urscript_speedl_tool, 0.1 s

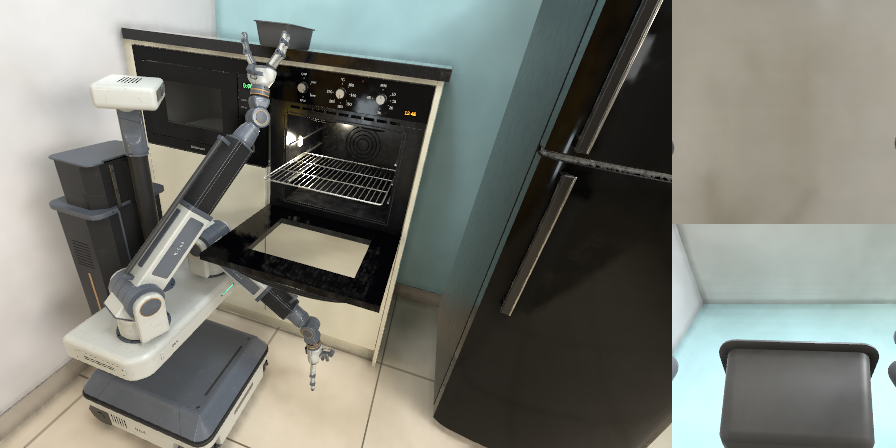R -223 -2 1173, 3 -94 33, 95 -8 -31, 126, tips 0 -72 146, 12 71 147, -12 71 147. L 56 1216 921, 22 97 -7, -30 0 -95, 126, tips 0 75 145, 12 -74 147, -12 -74 147. Camera 1422, 5 47 88, 99 -11 0

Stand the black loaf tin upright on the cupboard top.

speedl(in_tool([0.005, -0.054, 0.014, 0.04, 0.03, 0.03]), a=5) # right
rq_move(41) # right
set_thumb([0.000, 0.015, -0.002]) # right
set_index([0.000, -0.025, -0.002]) # right
set_middle([0.000, -0.020, -0.002]) # right
speedl(in_tool([0.000, 0.000, 0.000, 0.00, 0.00, 0.00]), a=5) # left
rq_move(0) # left
set_thumb([0.000, 0.000, 0.000]) # left
set_index([0.000, 0.000, 0.000]) # left
set_middle([0.000, 0.000, 0.000]) # left
